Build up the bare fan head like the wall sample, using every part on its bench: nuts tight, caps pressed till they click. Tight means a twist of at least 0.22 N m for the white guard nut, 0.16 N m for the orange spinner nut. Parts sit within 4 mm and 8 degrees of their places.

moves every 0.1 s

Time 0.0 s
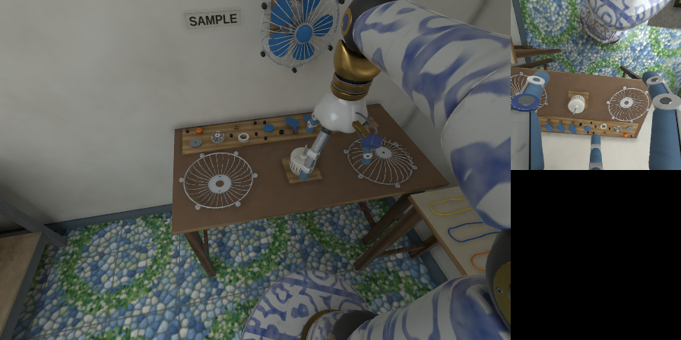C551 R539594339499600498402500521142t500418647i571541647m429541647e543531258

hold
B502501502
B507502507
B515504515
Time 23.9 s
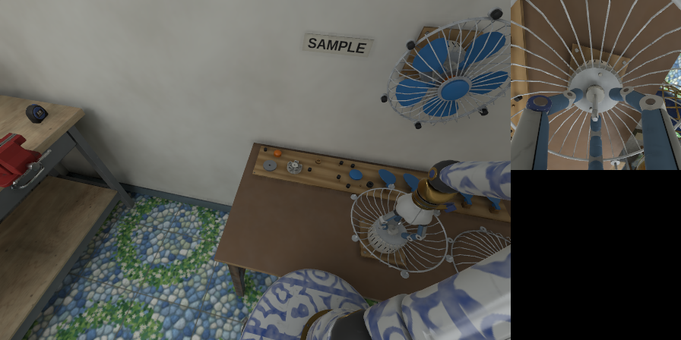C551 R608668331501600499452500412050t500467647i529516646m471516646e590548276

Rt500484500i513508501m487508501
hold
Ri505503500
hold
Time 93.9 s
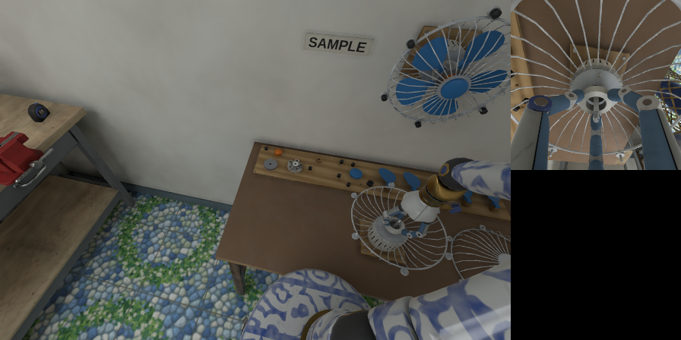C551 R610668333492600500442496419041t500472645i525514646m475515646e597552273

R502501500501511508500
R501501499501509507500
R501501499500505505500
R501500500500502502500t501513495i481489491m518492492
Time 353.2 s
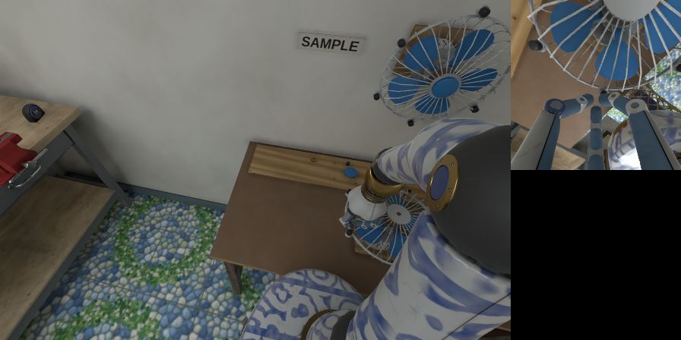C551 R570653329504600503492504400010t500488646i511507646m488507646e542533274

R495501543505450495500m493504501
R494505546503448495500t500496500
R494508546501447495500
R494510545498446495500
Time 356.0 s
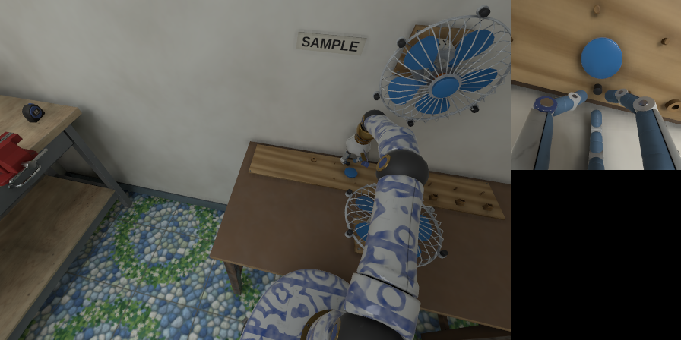C551 R601688418504598520410495543031t500476647i521512646m481512646e579600331

R498504499
R498507499m497501500
R499510500m497501501
R500509500
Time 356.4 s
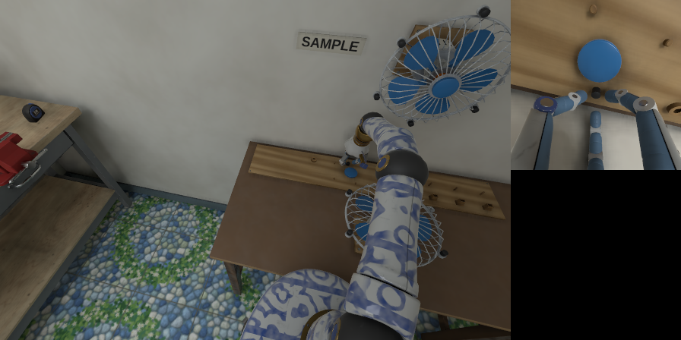C551 R600691418504598521410495544032t500476647i521512646m479512646e578601331

R500506500m498501501
R500503500
hold
Rm499500500
Ri500500501m500500499
Rt500503500i499499501m503498500
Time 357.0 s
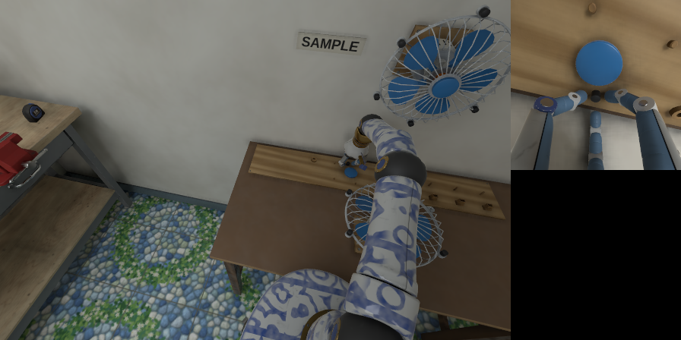C551 R600692418504598521410494544032t500476647i520512646m479512647e578601331

Rt500505500i494496501m508496500
Rt500505500i494497500m509495500
Rt500505500m505497500
Rt500505500i496498500m504498500
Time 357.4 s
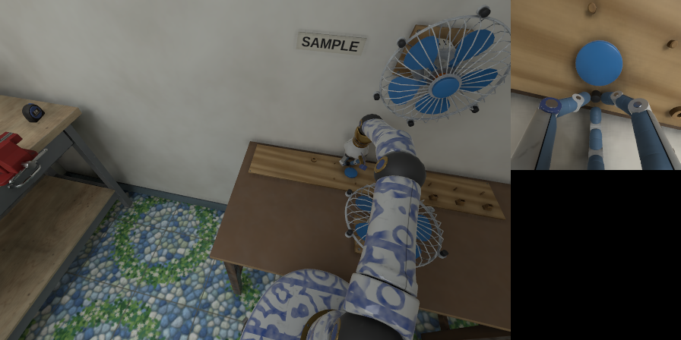C551 R600693418504598520410495544018t500482647i515509646m486508647e578602331

Rt500502499i498498499m503499499
Rt500503498i496497498m505497497
hold
Rt500503499i496497498m504498498
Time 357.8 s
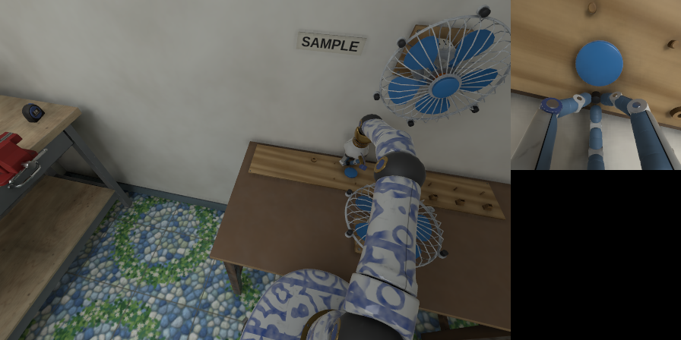C551 R600693418504598520410495544013t500484646i513508646m490506645e578602331

R500500500m502499500
hold
hold
hold
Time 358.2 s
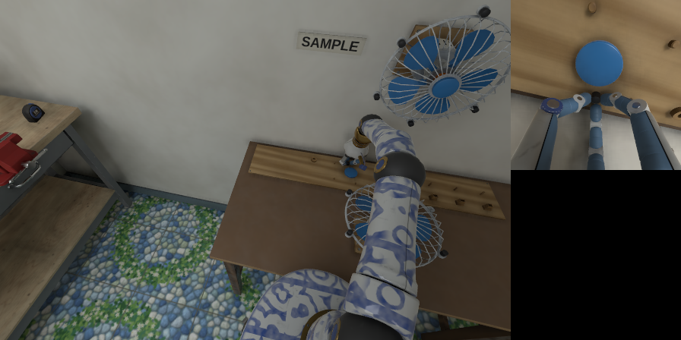C551 R600693418504598520410495544011t500484646i512509646m492505645e578602331

R500499500
R499497499
R496489497500501500500
R490481492499503499500t500503499i498496499
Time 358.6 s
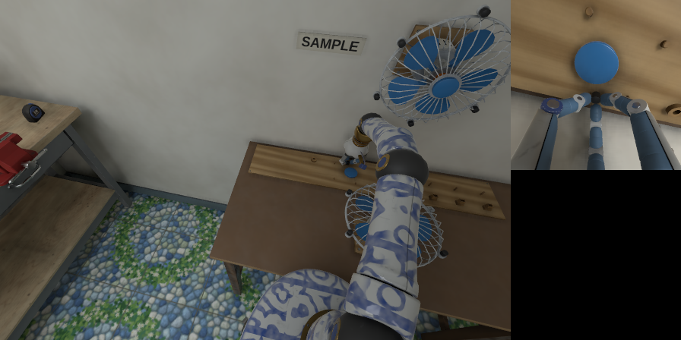C551 R599691418504598520411495545011t500484646i512509646m492505645e578600331

R480478481497507499500
R472478468496511500500
R478474458498514502500
R490470453501515503500
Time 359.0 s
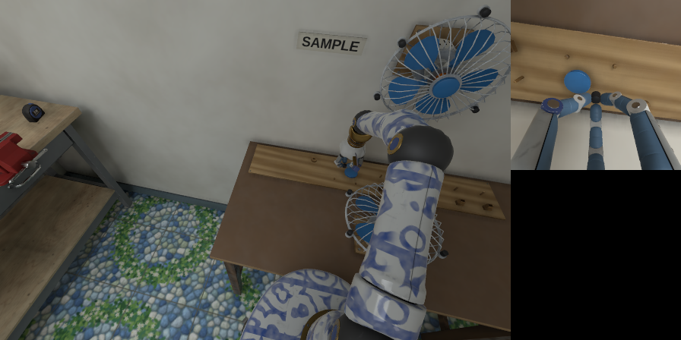C551 R590680403507598517420495560011t500484646i513508646m492505645e574578325

R504465455502515505500
R517463461503515506500t500503499i496495498m501499500
R528463467503517506500t500504498m502499499
R536464472501518506500
